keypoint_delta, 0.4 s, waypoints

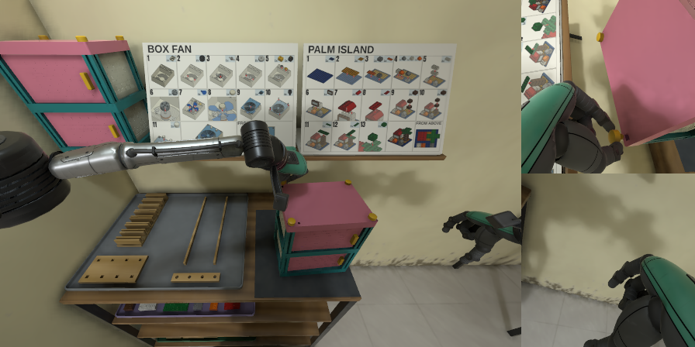R 504 423 255, -7 100 2, 27 0 96, 49, tips 15 3 125, 15 90 125, 6 43 74, -10 40 66, -21 39 60. L 67 324 386, -16 86 48, -95 0 -31, 6, tips 15 -32 124, 15 -61 126, 6 -44 68, -10 -41 60, -22 -40 54. Base. Head -6 36. Camera 1424, 0 61 79, 100 0 0

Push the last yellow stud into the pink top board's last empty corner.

R500500500501500504499500496t500500500i500500500m500500500r500500500l500500500 L498505499506499502495499498t500496499i500504499m500500499r500500500l500500500
